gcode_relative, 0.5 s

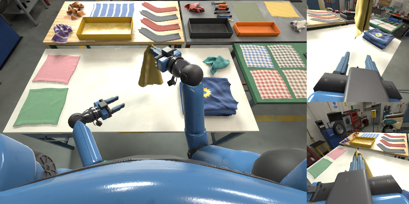R 571 -4 1243, 79 56 -24, 57 -82 0, 3. L 458 188 989, 61 -72 -31, -76 -65 0, 50. Base. Head 0 62. Camera 95 0 1666, 47 0 -88, 0 -100 0

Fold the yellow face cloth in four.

T1 G91 G1 X0.0 Y0.0 Z0.0 A0.0 B0.0 C0.0 S0.2
T2 G91 G1 X-0.3 Y-0.3 Z-0.7
